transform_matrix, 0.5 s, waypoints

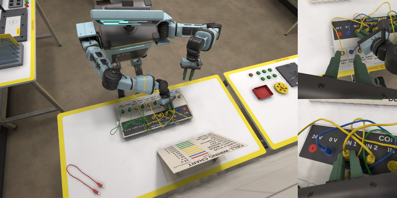R 569 169 72, 61 27 -74, 41 -91 0, 12. L 472 265 283, 40 -15 -90, -35 -94 0, 28. Base. Camera 912 -181 1056, -42 20 -88, 31 95 7
right matrix: 0.678 0.408 0.611 0.569 0.303 -0.913 0.273 0.169 0.670 -0.001 -0.743 0.072; gripper: 0.012
left matrix: 0.848 -0.345 0.403 0.472 -0.312 -0.939 -0.148 0.265 0.429 0.000 -0.903 0.283; gripper: 0.028
base: 0.000 0.000 0.000

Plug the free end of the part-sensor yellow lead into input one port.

right matrix: 0.690 0.409 0.597 0.569 0.308 -0.913 0.269 0.169 0.655 -0.001 -0.756 0.070; gripper: 0.031
left matrix: 0.848 -0.345 0.401 0.474 -0.311 -0.939 -0.149 0.266 0.428 0.001 -0.904 0.282
